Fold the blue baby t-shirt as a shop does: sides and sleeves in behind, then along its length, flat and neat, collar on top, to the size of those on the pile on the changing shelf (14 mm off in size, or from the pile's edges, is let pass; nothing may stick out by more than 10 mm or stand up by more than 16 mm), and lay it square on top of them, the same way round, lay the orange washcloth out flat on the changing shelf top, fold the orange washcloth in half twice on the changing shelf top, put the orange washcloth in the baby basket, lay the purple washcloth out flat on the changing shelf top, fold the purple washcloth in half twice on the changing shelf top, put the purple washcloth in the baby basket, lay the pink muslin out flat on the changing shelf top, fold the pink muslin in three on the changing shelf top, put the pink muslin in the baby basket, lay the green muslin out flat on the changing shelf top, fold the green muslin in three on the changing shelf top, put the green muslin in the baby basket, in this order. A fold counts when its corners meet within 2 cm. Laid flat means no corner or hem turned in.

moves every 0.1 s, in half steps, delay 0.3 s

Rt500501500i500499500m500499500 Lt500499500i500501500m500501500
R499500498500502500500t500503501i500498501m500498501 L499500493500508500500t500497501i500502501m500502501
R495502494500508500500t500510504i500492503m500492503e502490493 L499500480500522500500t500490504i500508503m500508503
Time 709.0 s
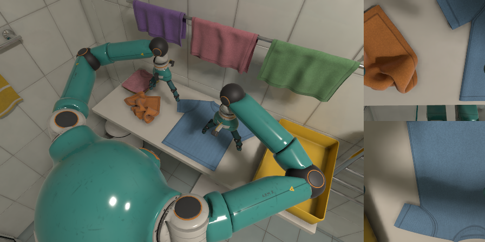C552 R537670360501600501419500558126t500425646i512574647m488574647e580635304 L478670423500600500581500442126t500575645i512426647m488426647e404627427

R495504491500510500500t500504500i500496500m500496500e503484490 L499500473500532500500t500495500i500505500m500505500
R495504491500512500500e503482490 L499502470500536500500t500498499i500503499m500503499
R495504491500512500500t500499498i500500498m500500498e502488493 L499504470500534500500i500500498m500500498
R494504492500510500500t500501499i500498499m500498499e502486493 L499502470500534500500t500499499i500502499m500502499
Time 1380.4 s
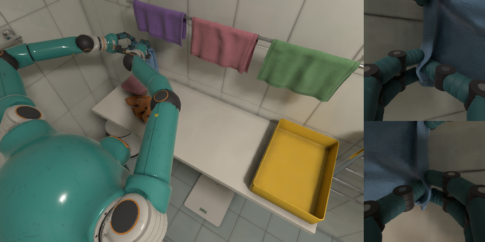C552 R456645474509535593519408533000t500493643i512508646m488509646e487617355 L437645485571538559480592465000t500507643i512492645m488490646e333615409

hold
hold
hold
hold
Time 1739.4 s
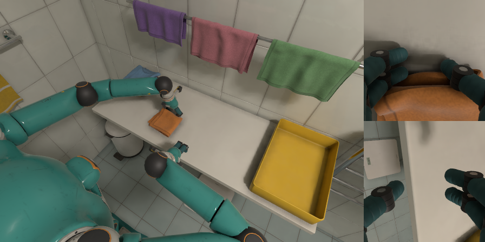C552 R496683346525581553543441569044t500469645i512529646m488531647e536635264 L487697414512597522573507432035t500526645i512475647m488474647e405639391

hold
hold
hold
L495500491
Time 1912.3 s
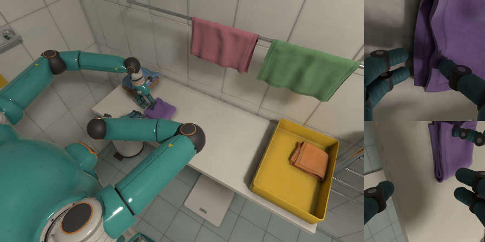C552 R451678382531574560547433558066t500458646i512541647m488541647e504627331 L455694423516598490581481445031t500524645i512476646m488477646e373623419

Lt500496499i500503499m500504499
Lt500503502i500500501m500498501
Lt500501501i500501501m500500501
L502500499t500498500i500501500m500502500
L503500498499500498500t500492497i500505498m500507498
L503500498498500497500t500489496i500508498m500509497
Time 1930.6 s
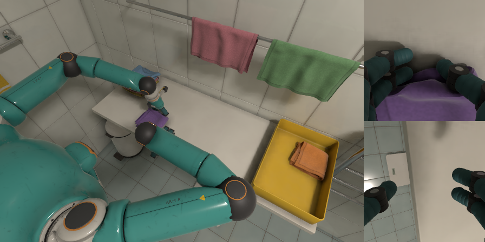C552 R481680360513591540550459576060t500461645i512538647m488538647e529619287 L470697414511597523573508432025t500522645i512480646m488480647e392620411

L487500477
L486500476
L486500476
L484500477
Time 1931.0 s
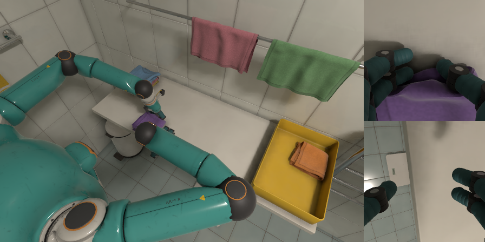C552 R481680360513591540550459576060t500461645i512538647m488538647e529619287 L467697409511597523573508432025t500522645i512480646m488480647e390619412

L485500478
L492500486e499492498
Le502492499
hold
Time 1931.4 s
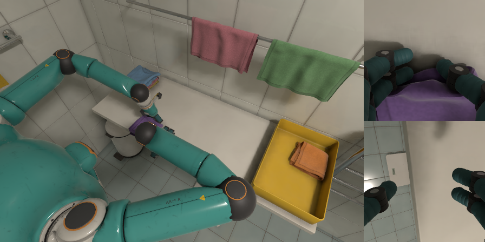C552 R481680360513591540550459576060t500461645i512538647m488538647e529619287 L464697404511597523573508432025t500522645i512480646m488480647e389618413

hold
hold
L505498509
L508490517
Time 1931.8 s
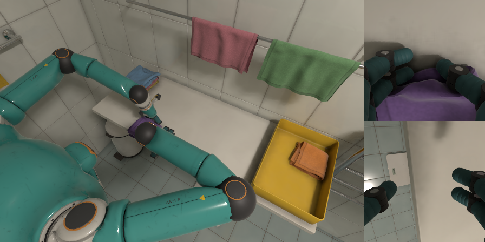C552 R481681360513591540550459576060t500461645i512538647m488538647e529619287 L464697404511597523573508432025t500522645i512480646m488481646e389617413

L501470514
L490452510500498500500t500505500i500494500m500493500
L480442511
L474442513499500498500t500503500i500496500m500496500
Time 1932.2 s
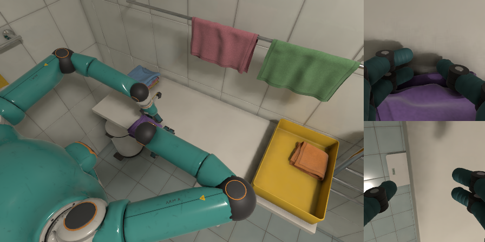C552 R481680360513591540550459576060t500461645i512538647m488538647e529619287 L464694406511597523573508432025t500522645i512480646m488481646e389616413

L470452514491498492500t500504500i500496500m500496500
L466468512480494485500t500504500i500496500m500496500
L459476512477494480500t500504500i500496500m500496500
L453478512478494479500t500504500i500496500m500496500
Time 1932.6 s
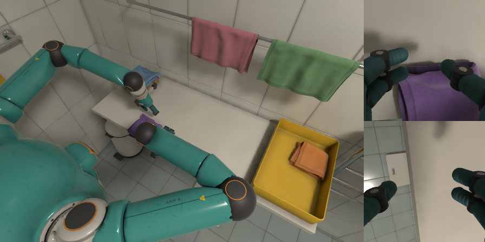C552 R481680360513591540550459576060t500461645i512538647m488538647e529619287 L459682408513597520574504433035t500527645i512474647m488475647e380610415

L448478508477494480500t500503500i500496500m500496500
L444480506477494480500t500504500i500496500m500496500
L441484506477494480500i500497500m500496500
L435488506477494480500t500504500i500496500m500496500
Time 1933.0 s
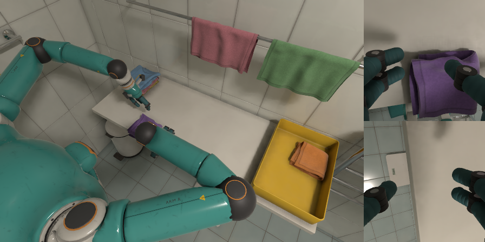C552 R481680360513591540550459576060t500461645i512538647m488538647e529619287 L450677410527596505576482438045t500532645i512469647m488469647e361610420

L427490505477494480500
L423492503477494480500t500504500i500496500m500496500
L420494502478494479500i500497500e389496466
L423498503481496482500
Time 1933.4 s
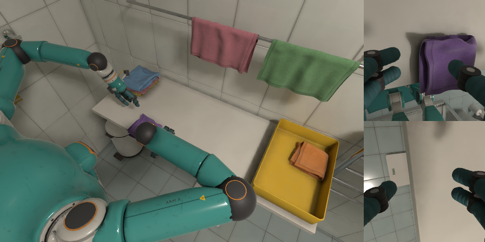C552 R481680360513591540550459576060t500461645i512538647m488538647e529619287 L438674411539592492575463445053t500535645i512466647m488466647e344612420

L448500503487498490500
Lt500501500i500499500
L502500499499500498500
hold
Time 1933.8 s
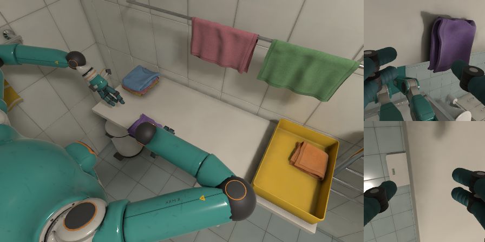C552 R481680360513591540550459576060t500461645i512538647m488538647e529618287 L422673412552583481571446455059t500538645i512463647m488463647e320611414

hold
R477512506507500492500t500498500i500502500m500502500
R454522513514502486500t500497500i500504500m500504500
R442526518519504485500t500497500m500503500
